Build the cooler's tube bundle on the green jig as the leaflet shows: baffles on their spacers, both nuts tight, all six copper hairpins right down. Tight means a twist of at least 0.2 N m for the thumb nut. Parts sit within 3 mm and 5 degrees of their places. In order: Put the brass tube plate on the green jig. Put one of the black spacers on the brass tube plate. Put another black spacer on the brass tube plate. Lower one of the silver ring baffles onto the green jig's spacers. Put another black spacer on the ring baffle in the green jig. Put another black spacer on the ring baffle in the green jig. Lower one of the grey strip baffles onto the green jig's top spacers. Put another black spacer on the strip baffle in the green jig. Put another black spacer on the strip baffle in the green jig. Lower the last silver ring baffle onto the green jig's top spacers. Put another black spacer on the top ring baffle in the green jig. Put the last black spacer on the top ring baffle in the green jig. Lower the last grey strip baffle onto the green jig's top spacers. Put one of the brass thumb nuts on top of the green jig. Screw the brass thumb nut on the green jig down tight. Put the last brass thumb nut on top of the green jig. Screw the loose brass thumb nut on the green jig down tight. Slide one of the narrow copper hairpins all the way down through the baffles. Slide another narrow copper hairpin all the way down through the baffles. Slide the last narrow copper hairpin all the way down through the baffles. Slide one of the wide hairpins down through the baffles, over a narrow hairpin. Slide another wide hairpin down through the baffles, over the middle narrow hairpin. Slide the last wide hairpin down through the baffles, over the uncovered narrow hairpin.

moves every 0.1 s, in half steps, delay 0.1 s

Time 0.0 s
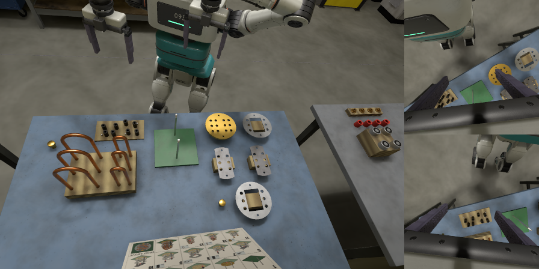C557 R433650427500600500597500474128e383596481 L518640438500600500597500474128e592586434

hold
B505500501
B516500502
B531500503
B545500505
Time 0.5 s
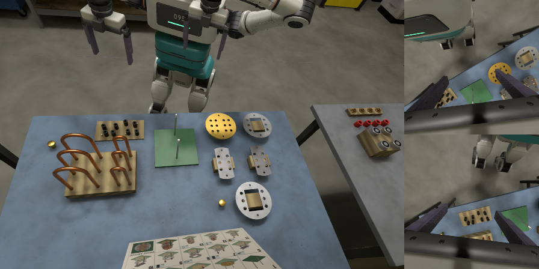C557 R432650421500600499597500474128e381596474 L517640432500600500597500474128e591586428

B553500506
B556500506
B552501506
B544501505
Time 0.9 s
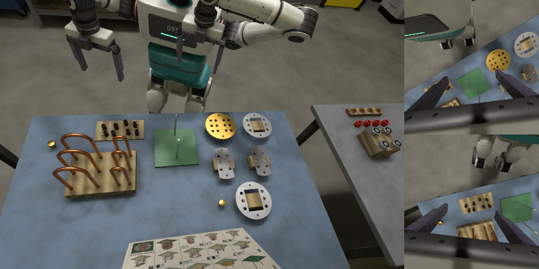C557 R428650396500600500597500476128e376596449 L512640409500600500597500476128e587586407

B531500503
B516500502
B503500506
B498500518
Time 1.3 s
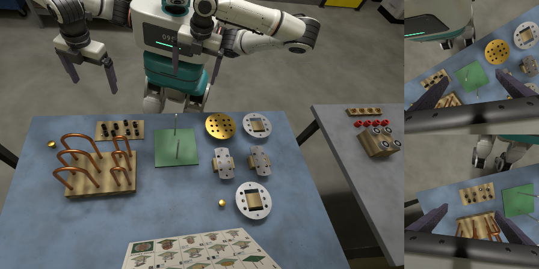C557 R427650387500600500597500477128e374596439 L511640401500600500597500477128e585586399

B497500535
R502500496 B498500550
L502500498 B499500560
R502500500 B499500565
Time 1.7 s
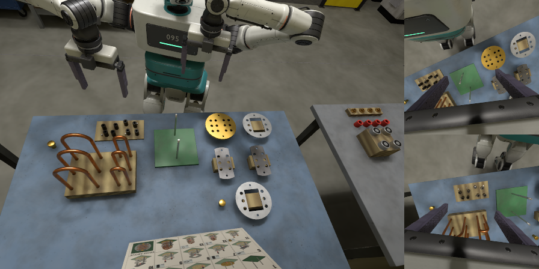C557 R440650379500600500600500491128e381596424 L522640405500600500600500491128e595586414

B498499564
B498499557
B499500544
B499500529
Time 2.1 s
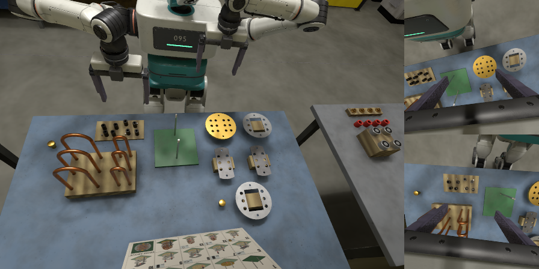C557 R457650373500600500600500508128e392596406 L533640412500600500600500508128e604586433

B500500512
R496500502 L498500500
hold
hold
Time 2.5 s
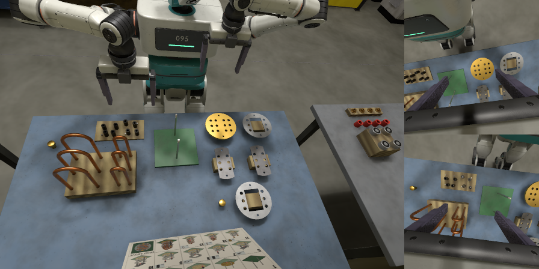C557 R459650372500600500599500510128e393596404 L535640413500600500599500510128e605586436

hold
hold
L498500502
L492502505504500504500
L485504511507498511500
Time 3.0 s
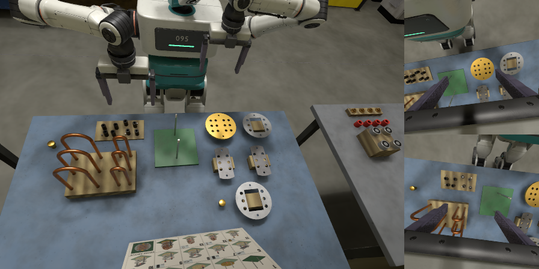C557 R459650372500600500599500510128e393596404 L534640413500600500599500510128e605586435

L477506516509496515500e510506505
L468508524513496519500e509504509
L460506529516496523500e514510507
L451500533520492530500e518516505
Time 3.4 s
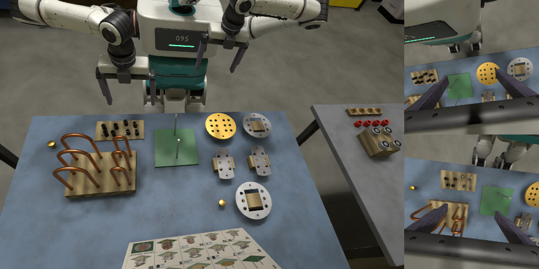C557 R459650372500600500599500510128e393596404 L528642417487599509598511513128e607588436

L445494536523490536500e520518507
L439486538527486538500e521520510
L431476535531482542500e521522510
L428462529533478547500e523524512
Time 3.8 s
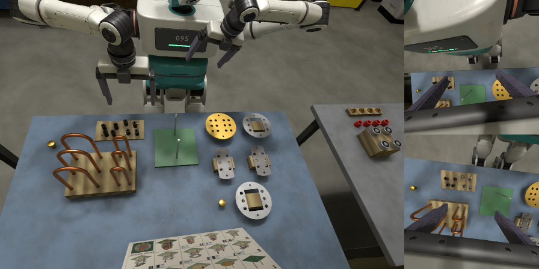C557 R459650372500600500599500510128e393596404 L516640425461589524591533526128e612592438

L426448521536474551500e527528514
L429434507540468553500e527530516
L435420487542462553500e529532518
L444412468546456554500e529536520
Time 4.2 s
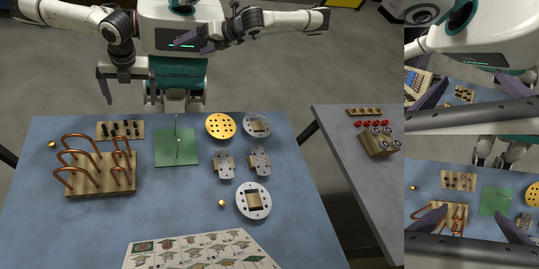C557 R459650372500600500599500510128e393596404 L500627428426559532565551556128e617597441

L458408443550450554500e528538522
L478412416554444552500e528538526
L502424390559440548500e528542526
L526446370563436545500e526542528
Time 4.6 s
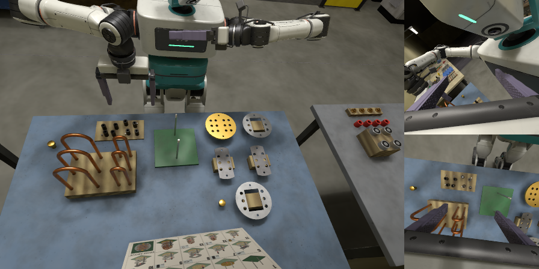C557 R459650372500600500599500510128e393596404 L493608414402515512517538591128e623605447

L549476355567434541500e524540530
L571512349572432535500e524540534
L591552354578430530500e521542536
L606588369580432524500
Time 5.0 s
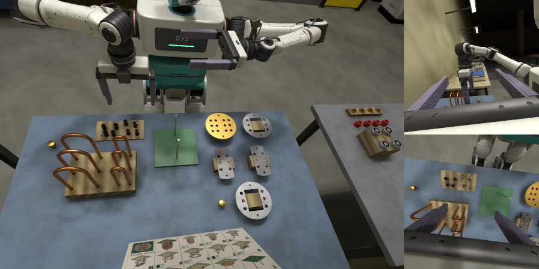C557 R459650372500600500599500510128e393596404 L505606382407494463464484592128e628614453

L612612394579436518500e514532533
L612614416575438514500e510526525
L611598434570442509500e505512516
L610570446560444504500e502498506
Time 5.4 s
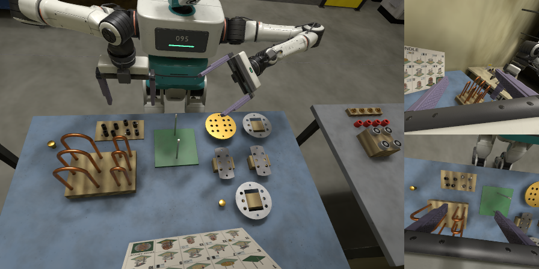C557 R459650372500600500599500510128e393596404 L529629360435517426436436542128e630620459

L609538458550446504500e496486500
L606516472544446503500e494476496
L599504487540448503500e493474491
L592498503538452505500e493476491
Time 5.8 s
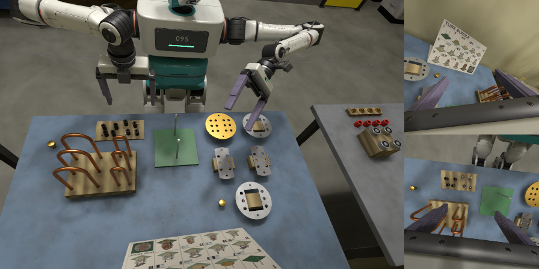C557 R459650372500600500599500510128e393596404 L552638352466546418433427488128e629616459

L585498518538454507500e492476493
L578502534540454507500e494478494
L571508549539456509500
L564516559541458511500
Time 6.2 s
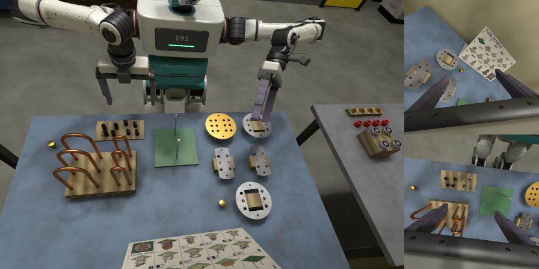C557 R459650372500600500599500510128e393596404 L570639358489568428448434445128e629613459

L559524569543458513500
L555530574543458513500
L548532578543460511500
L540530581543464511500
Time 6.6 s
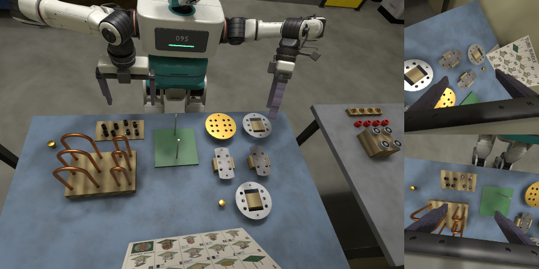C557 R459650372500600500599500510128e393596404 L583645374500588452476453415128e629613460

L534524579539468511500
L529516572535472509500
L523510566534476506500
L518506557530480504500
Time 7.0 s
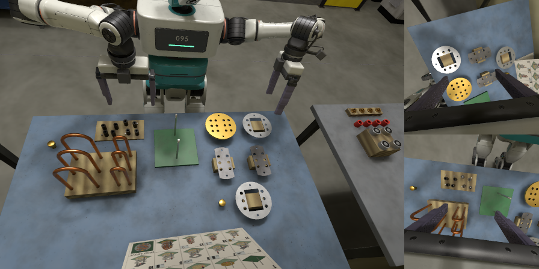C557 R459650372500600500599500510128e393596404 L590650391501598479500479402128e629614461

L514504549524484502500
L511500539518486501500
L510500531514490501500
L507500521510494501500
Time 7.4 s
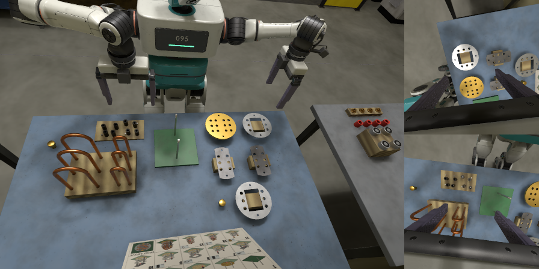C557 R459650372500600500599500510128e393596404 L593651401500600496512496401128e630615462

L503500510506498500500
hold
hold
L500500500
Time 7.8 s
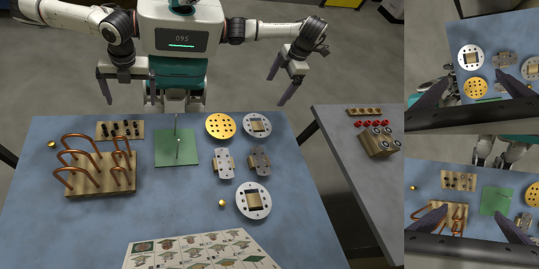C557 R459650372500600500599500510128e393596404 L594651403500600500514500401128e630615462

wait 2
R504500502
R514502505502502496500
R525504508505502490500
R539506513505504486500
